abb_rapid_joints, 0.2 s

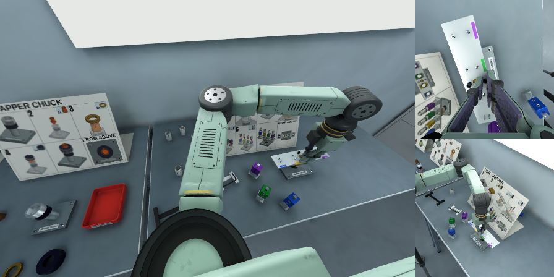R joints 13 100 84 99 79 95 -10, 453 -456 95, 0 0 -100, -97 24 0, 7. Torso joints 617. Base. Head -12 48. Camera 233 -17 545, 65 -14 -74, -21 -98 0
MoveAbsJ [12.8,100.5,83.6,99.4,78.7,94.5,-9.6], vmax, fine, tool0;
g_MoveTo 6.6;
Set_torso [617.1];
Set_base [0.0,0.0,0.0];
Set_head [-12.1,48.0];

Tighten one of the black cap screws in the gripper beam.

MoveAbsJ [13.1,99.1,82.6,99.4,79.9,95.7,15.9], vmax, fine, tool0;
g_MoveTo 6.3;
Set_head [-12.2,47.9];
